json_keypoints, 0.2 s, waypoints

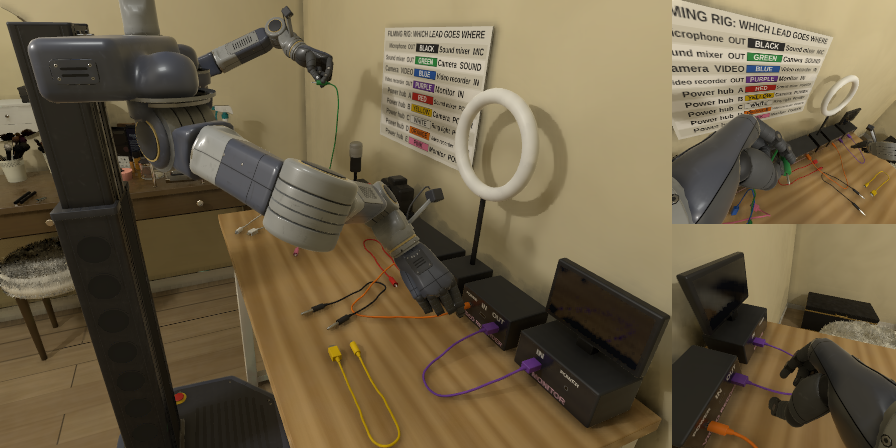R 525 -362 106, 50 0 -87, 0 -100 0, 17, tips 15 24 124, 15 69 125, 6 43 74, -10 40 66, -21 39 59. L 444 258 442, -13 -75 -64, -99 17 0, 0, tips 4 -49 119, 23 -50 124, 6 -45 62, -10 -42 56, -22 -42 51. Base. Camera 131 -900 567, 27 87 -43, 96 -29 0
{"right": {"points": [464.5, -362.2, 209.5, 524.6, -343.7, 105.6, 524.6, -381.0, 105.7], "thumb": [15.3, 24.0, 124.2], "index": [15.3, 69.1, 125.4], "middle": [6.2, 43.5, 73.7], "ring": [-9.7, 39.8, 66.1], "little": [-21.5, 39.2, 59.3]}, "left": {"points": [459.4, 348.4, 518.9, 434.1, 259.7, 441.5, 453.8, 256.3, 441.6], "thumb": [4.4, -49.3, 119.1], "index": [22.7, -49.5, 123.6], "middle": [6.5, -44.9, 62.2], "ring": [-10.0, -42.5, 56.1], "little": [-21.9, -41.6, 50.9]}, "base": [0.0, 0.0, 0.000]}

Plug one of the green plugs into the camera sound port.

{"right": {"points": [464.5, -362.3, 209.3, 524.6, -343.8, 105.4, 524.6, -381.1, 105.5], "thumb": [15.9, 23.6, 124.1], "index": [15.4, 69.4, 125.4], "middle": [5.9, 43.9, 73.2], "ring": [-9.7, 39.8, 66.2], "little": [-21.3, 39.3, 59.0]}, "left": {"points": [453.1, 320.4, 524.7, 427.5, 231.7, 447.4, 447.2, 228.2, 447.5], "thumb": [16.7, -59.5, 115.4], "index": [20.1, -36.9, 116.8], "middle": [6.5, -44.9, 62.3], "ring": [-10.1, -42.7, 56.0], "little": [-21.2, -41.8, 51.5]}, "base": [0.1, 0.0, 0.001]}
